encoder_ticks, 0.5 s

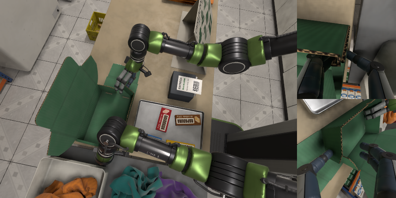R joints -4 40 58 10 -94 -65, 734 -58 79, 26 72 -64, 22 60 77, 60, tips 0 -40 145, 12 37 146, -12 37 146. L joints -6 39 53 -37 -85 -77, 739 211 19, 24 -7 -97, -1 100 -8, 2, tips 0 6 139, 12 -14 144, -12 -14 145. Torso joints 588. Base. Camera 590 201 727, 3 -34 -94, -97 -24 5
2001,2503,2704,2156,983,1309,60,0,-40,145,12,37,146,-12,37,146,1980,2497,2648,1626,1080,1170,2,0,6,139,12,-14,144,-12,-14,145,588,0,0,2048

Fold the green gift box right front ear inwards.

1960,2569,2586,2153,1030,1292,59,0,-38,146,12,37,146,-12,37,146,1977,2505,2604,1621,1100,1189,0,0,-11,131,12,7,136,-12,7,136,587,0,0,2048
